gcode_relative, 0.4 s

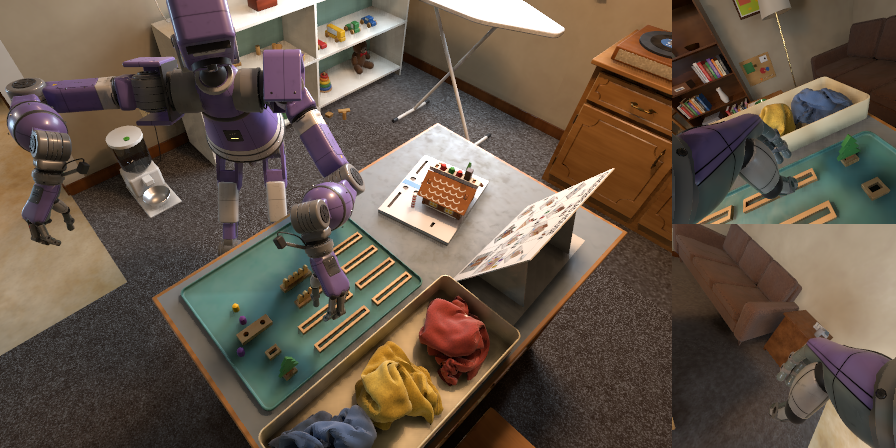R 458 -367 1002, 0 0 -100, 90 -43 0, 34, tips 15 22 125, 24 71 126, 6 71 125, -10 40 66. L 650 289 945, 18 -18 -97, -76 -65 -3, 28, tips 15 -25 125, 23 -68 126, 7 -68 125, -10 -40 66. Base. Camera 1143 317 1816, -65 1 -76, 1 100 -1

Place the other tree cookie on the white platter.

T1 G91 G1 X0.0 Y0.0 Z0.0 A0.0 B0.0 C0.0 S33.7
T2 G91 G1 X66.6 Y-51.3 Z5.0 A0.0 B0.0 C0.0 S27.9
